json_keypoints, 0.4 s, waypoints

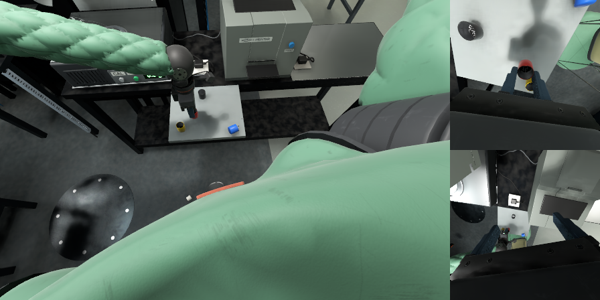R 792 -333 1243, 0 0 -100, 0 -100 0, 110. L 525 -108 823, 0 0 -100, -95 33 0, 31. Base. Head -28 66. Camera 109 -30 1369, 36 -19 -92, -47 -88 0
{"right": {"points": [792.1, -333.0, 1363.4, 791.9, -267.9, 1243.5, 791.9, -397.9, 1243.3]}, "left": {"points": [525.1, -108.0, 943.1, 500.7, -99.6, 823.2, 549.1, -116.3, 823.1]}, "base": [0.0, 0.0, 0.000], "head": [-0.489, 1.151]}

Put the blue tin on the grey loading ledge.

{"right": {"points": [791.7, -332.8, 1363.6, 791.5, -267.8, 1243.6, 791.5, -397.8, 1243.6]}, "left": {"points": [568.5, -84.0, 919.0, 546.7, -76.4, 799.0, 590.4, -91.4, 799.0]}}
